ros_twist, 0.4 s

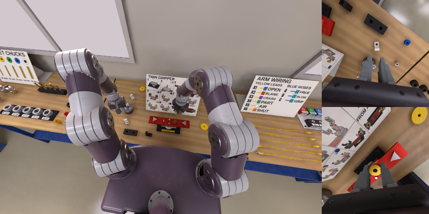R 436 -52 153, 0 -1 -100, -58 -81 0, 29. L 371 329 182, 0 0 -100, -36 93 0, 19. Base. Head 8 57. Camera 12 11 857, 53 8 -84, 14 -99 0

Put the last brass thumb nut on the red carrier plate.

right_twist: {linear: {x: -0.092, y: 0.204, z: -0.077}, angular: {x: -0.01, y: 0.00, z: 0.75}}
right_gripper: {position: 0.000}
left_twist: {linear: {x: -0.001, y: 0.001, z: 0.000}, angular: {x: 0.00, y: 0.00, z: 0.00}}
left_gripper: {position: 0.019}
cmd_vel: {linear: {x: 0.000, y: 0.000}, angular: {z: 0.000}}
head: {pan: 0.00, tilt: 0.00}
